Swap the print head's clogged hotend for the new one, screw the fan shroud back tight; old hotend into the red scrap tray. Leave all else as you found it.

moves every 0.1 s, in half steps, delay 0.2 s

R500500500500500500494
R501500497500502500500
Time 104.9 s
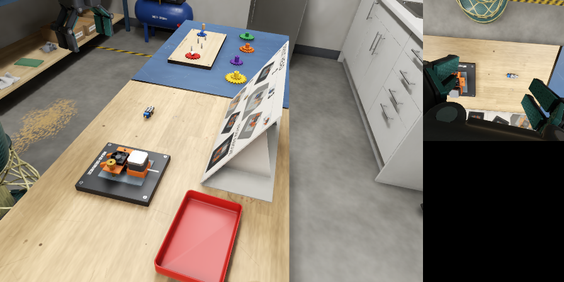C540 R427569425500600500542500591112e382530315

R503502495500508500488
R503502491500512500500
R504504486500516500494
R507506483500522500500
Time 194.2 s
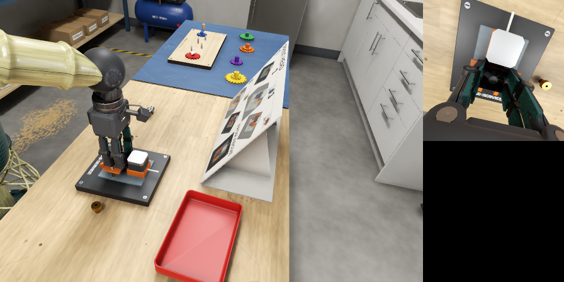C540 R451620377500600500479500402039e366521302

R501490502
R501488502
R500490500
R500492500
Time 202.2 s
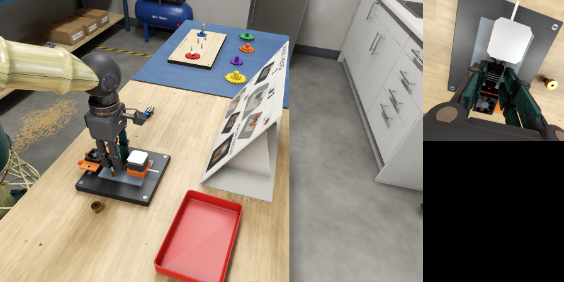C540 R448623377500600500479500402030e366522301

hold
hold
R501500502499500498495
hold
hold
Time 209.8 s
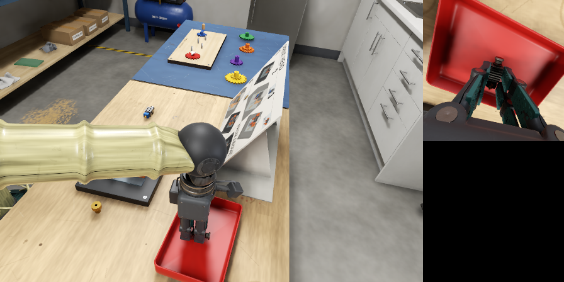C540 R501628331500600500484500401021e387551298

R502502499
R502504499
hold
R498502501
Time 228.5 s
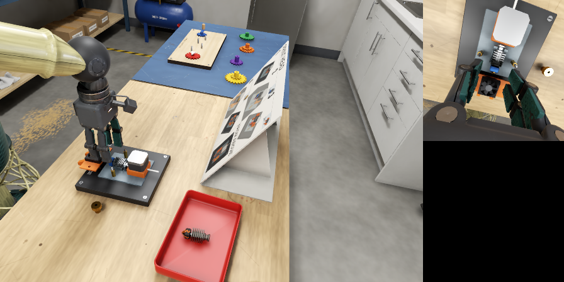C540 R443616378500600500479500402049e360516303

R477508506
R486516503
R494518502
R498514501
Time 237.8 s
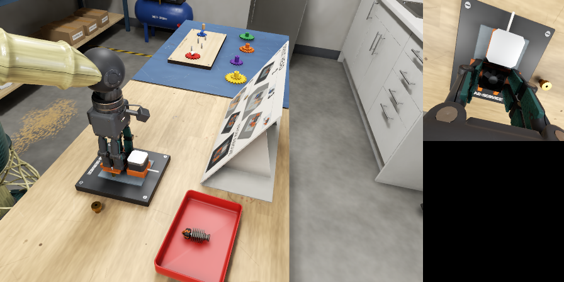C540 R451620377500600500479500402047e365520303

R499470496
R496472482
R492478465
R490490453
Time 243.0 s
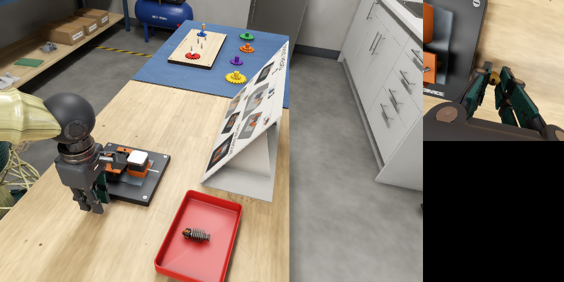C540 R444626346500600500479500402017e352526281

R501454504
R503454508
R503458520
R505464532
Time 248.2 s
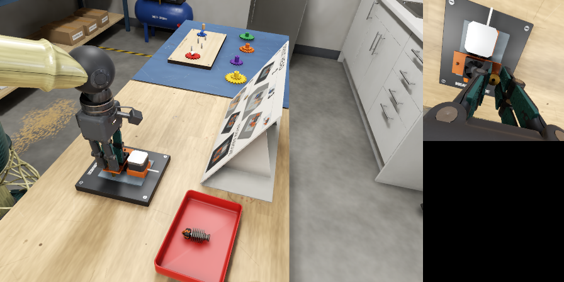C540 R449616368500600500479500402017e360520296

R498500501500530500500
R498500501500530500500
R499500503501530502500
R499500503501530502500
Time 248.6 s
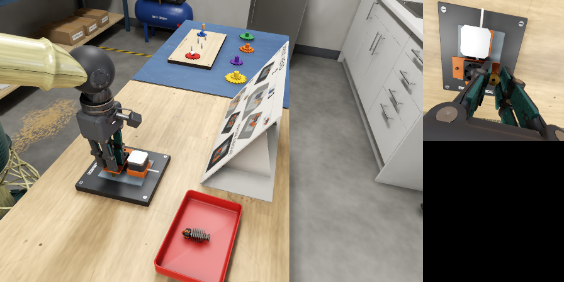C540 R449616368500600500463500407017e359517299

R498500501500530500500
R498500501500530500500
R498500501500530500500
R498500501500530500500
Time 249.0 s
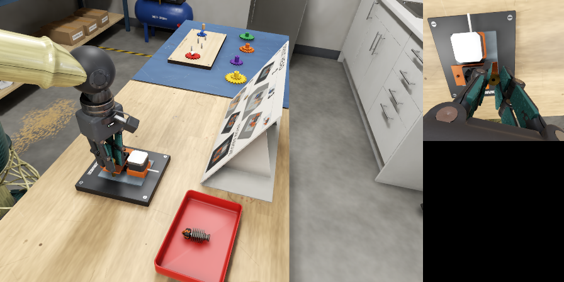C540 R449616368500600500443500418017e358514302

R499500503500530500500
R499500503500530500500
R499500503500530500500
R498500501500530500500
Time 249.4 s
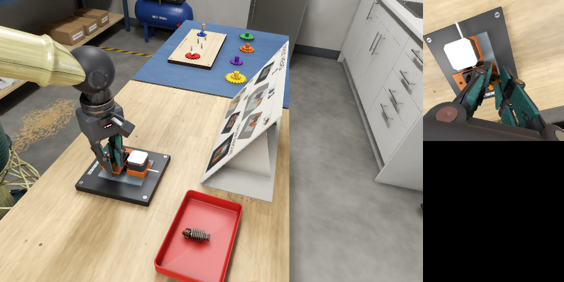C540 R449616368500600500426500433017e357511306

R498500501500530500500
R498500501500530500500
R498500501500530500500
R498500501500528500500
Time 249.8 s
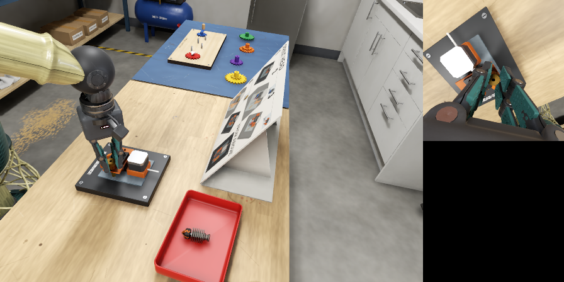C540 R449616368500600500412500452017e355508310

hold
R498500501500504500500
hold
hold
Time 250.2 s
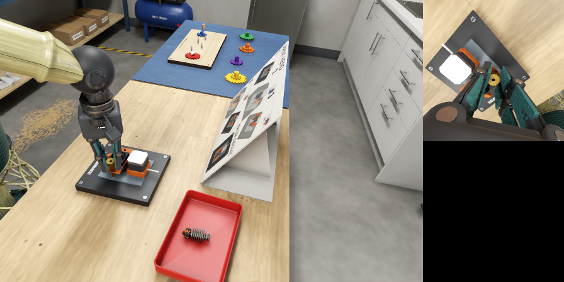C540 R449616368500600500405500469017e354506314

R498500501501508502500
R498500501501536502500
R498500501500562500500
R497500503500572500500
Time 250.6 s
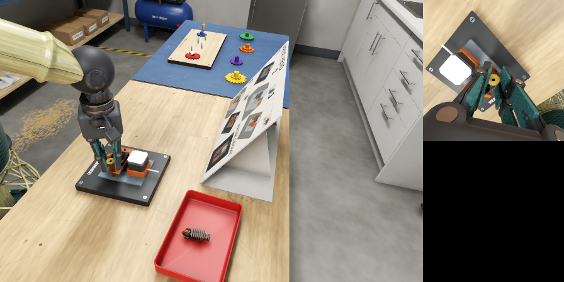C540 R449616368500600501404500472017e354506314

R497500503499572503500
R497500503499572503500
R498500501498572501500
R498500501500572500500
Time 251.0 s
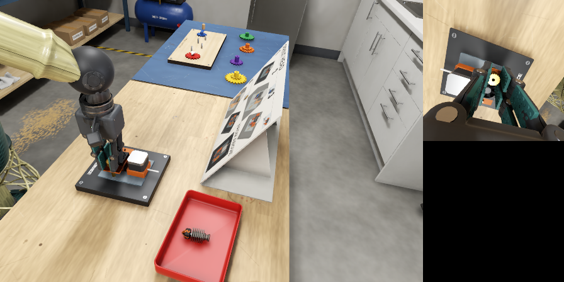C540 R449616368500600501402500522017e352501325

R498500501501552502500
hold
R498500501498504501500
hold
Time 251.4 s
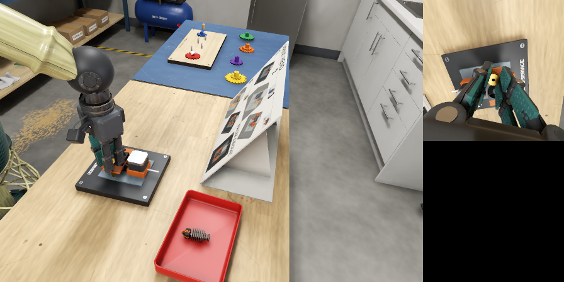C540 R449616368500600501424500565017e350497336

R500500500500500500515
R500500500500500500511
hold
hold
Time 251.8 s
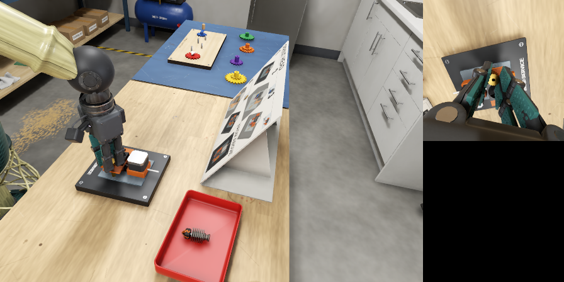C540 R449616368501600501426500567018e350496337

hold
hold
hold
hold
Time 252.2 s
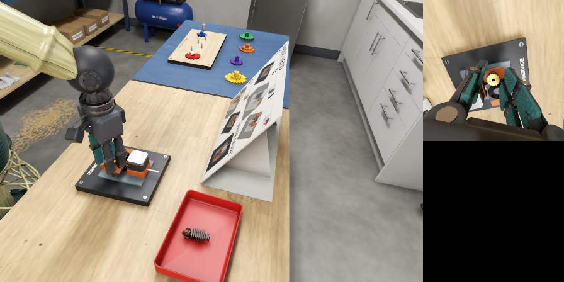C540 R449616368500600501426500567032e350496337

hold
R498500501500490500500
R499500503500460500500
R501500502500432500500
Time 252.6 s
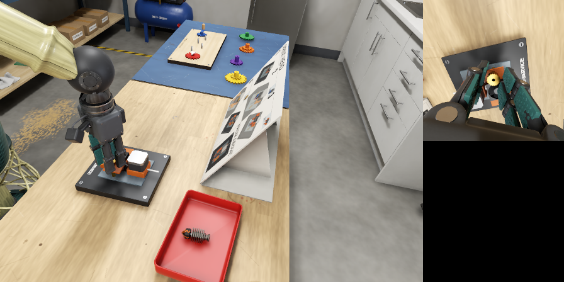C540 R449616368500600501426500567028e350496337

R502500499500418500500
R500500500502412499500
R500500500502412499500
R499500498500412500500
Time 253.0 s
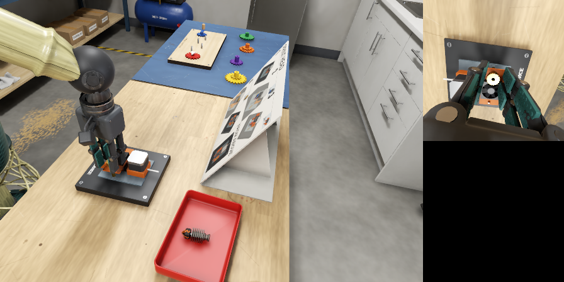C540 R449616368500600500404500528028e352500326

R500500500500410500500
R501500502500410500500
R500500500500412500500
R500500500500412500500
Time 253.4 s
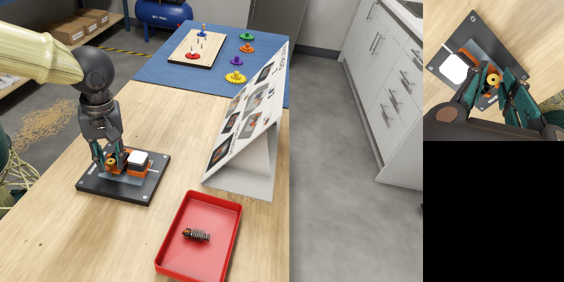C540 R449616368500600501408500460028e356509310

R501500502500412500500
R501500502500410500500
R500500500502410499500
R498500501502412499500
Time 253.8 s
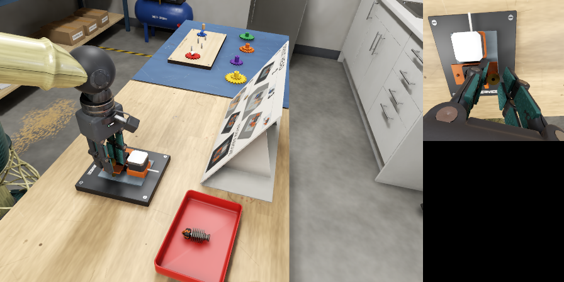C540 R449616368500600500454500411028e360519298

R498502501500412500500
R501502502500410500500
R503500501500410500500
R500500500500412500500
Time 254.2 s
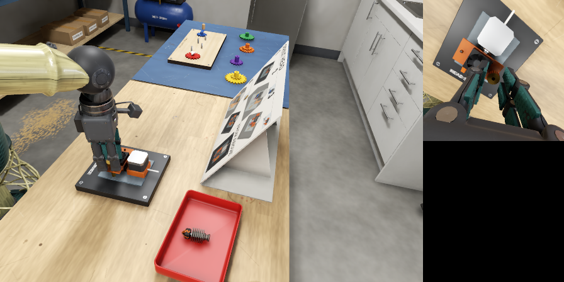C540 R448616368500600501521501402028e363529289

R498500501500438500500
R501500502500476500500
R501500502500496500500
hold
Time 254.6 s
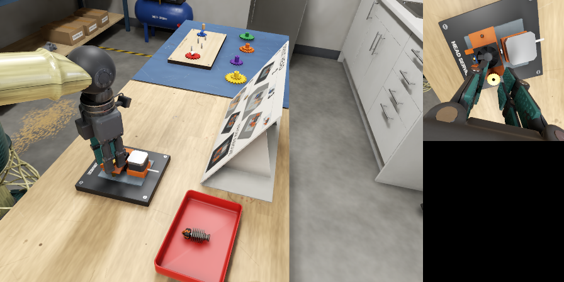C540 R449616368499600500573501432028e366537283

R498500501
hold
hold
R500498500500500500472
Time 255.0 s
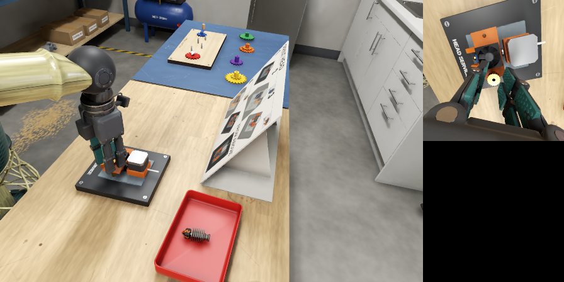C540 R449616368499600500574501433028e366537283

hold
R500500500
hold
hold
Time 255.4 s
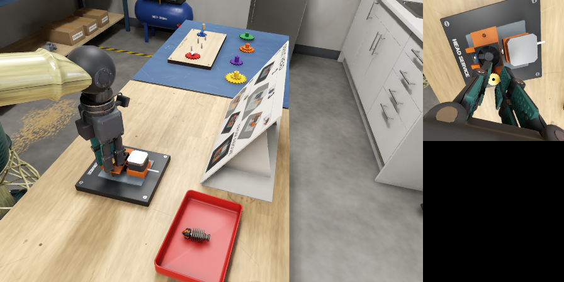C540 R449616368499600500574501433017e366537283

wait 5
R501500502500510500500
R501500502500540500500
R499500503500566500500
R498500501500576500500
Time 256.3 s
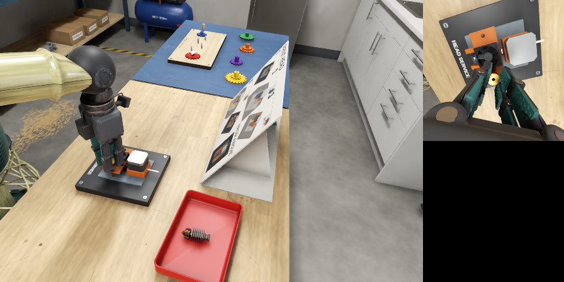C540 R449616368499600500569501428017e366537283

R498500501500578500500
R500500500500578500500
R501500502501578502500
R501500502501578502500
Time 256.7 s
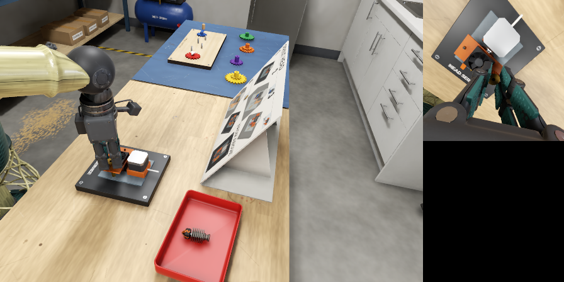C540 R449616368500600501518501402017e363530288

R501500502500576500500
R501500502498576501500
R500500500498578501500
R500500500500578500500
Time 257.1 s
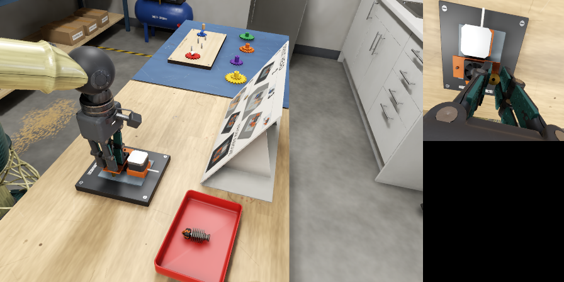C540 R449616368500600501460501408017e361522294

R500500500500578500500
R500500500498578501500
R499500503498578501500
R499500503498576501500
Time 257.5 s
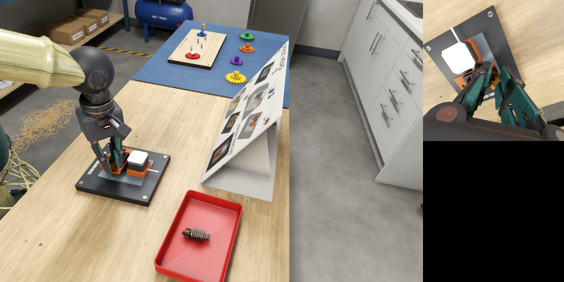C540 R449616368500600501415501447017e357513303

R501500502501576502500
R501500502501578502500
R501500502498578501500
R501500502498576501500
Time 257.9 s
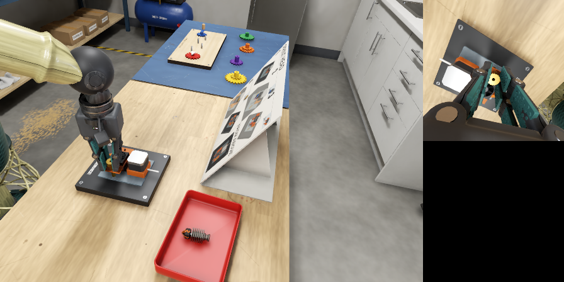C540 R449616368501600502400500504017e354506314

R499500503499576503500
R501500502499568503500
R501500502498538501500
R501500502500510500500
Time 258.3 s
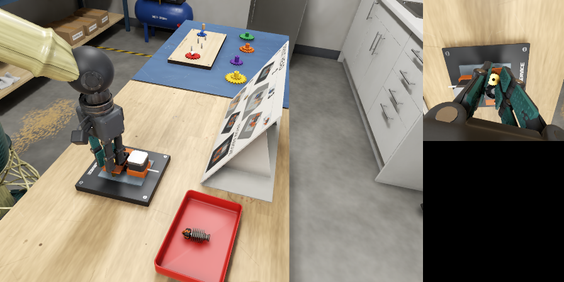C540 R449616368501600501419500559017e351499328

hold
hold
R500500500500500500515
R500500500500500500511
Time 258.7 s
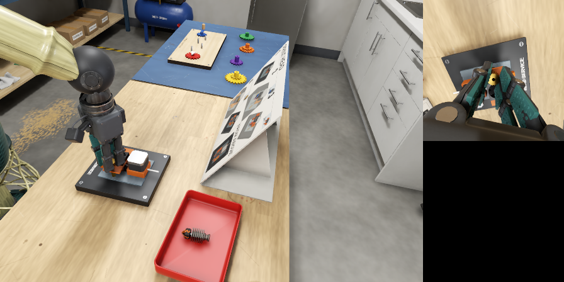C540 R449616368500600501426500567017e351498332

hold
hold
hold
hold
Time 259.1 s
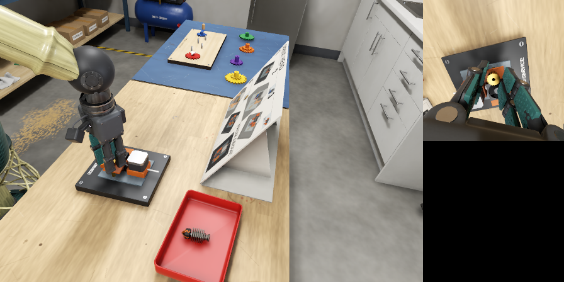C540 R449616368500600501426500567028e351498332

R501500502500490500500
R501500502500458500500
R500500500500428500500
R499500496500416500500
R499500498500412500500
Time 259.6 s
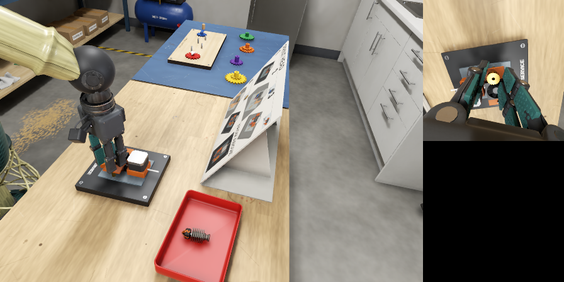C540 R449616369500600500417500556028e352499329

R501500502502412499500
R500500500500412500500
R500500500500410500500
R501500502500410500500
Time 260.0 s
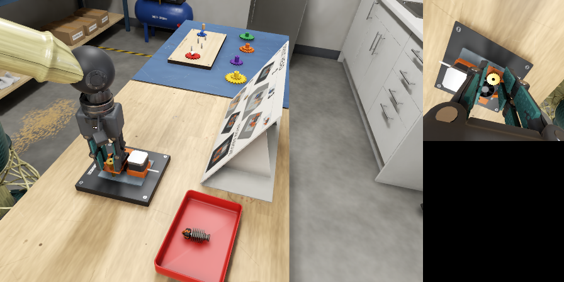C540 R449616368500600501400500493028e355507313

R500502500500412500500
R500500500502412499500
R500500500502410499500
R500500500500410500500
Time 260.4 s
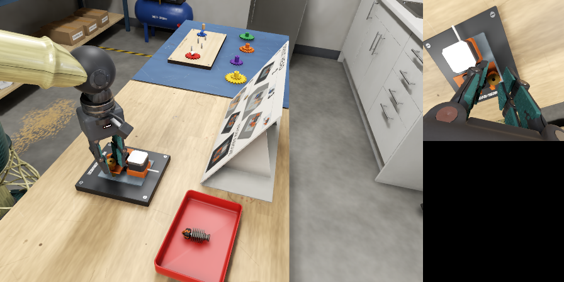C540 R449616368500600500428500431028e359516300

R499502503500410500500
R501500502500412500500
R500500500500412500500
R500500500500410500500
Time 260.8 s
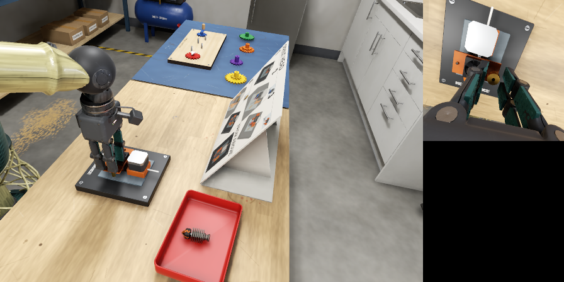C540 R449616368499600501488501401028e363527290

R500500500500410500500
R500502500500414500500
R500502500500442500500
R500500500500478500500
